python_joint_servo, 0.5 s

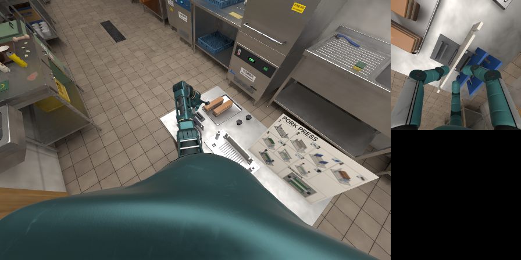R joints -19 39 64 -35 -83 -120, 606 116 117, -1 0 -100, -73 68 1, 32, tips 0 -24 152, 21 12 152, -20 12 152. Torso joints 783. Base. Camera 95 11 810, 47 8 -88, 17 -99 0
arm.servo_j([-0.330, 0.677, 1.119, -0.602, -1.455, -2.095])
arm.gripper.move(0.032)
arm.move_thumb(0.000, -0.024, 0.152)
arm.move_index(0.021, 0.012, 0.152)
arm.move_middle(-0.020, 0.012, 0.152)
torso.move(0.783)
base.move(0.000, 0.000, 0.000)

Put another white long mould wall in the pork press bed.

arm.servo_j([-0.328, 0.672, 1.101, -0.604, -1.432, -2.081])
arm.move_thumb(0.000, -0.025, 0.152)
arm.move_middle(-0.021, 0.012, 0.152)
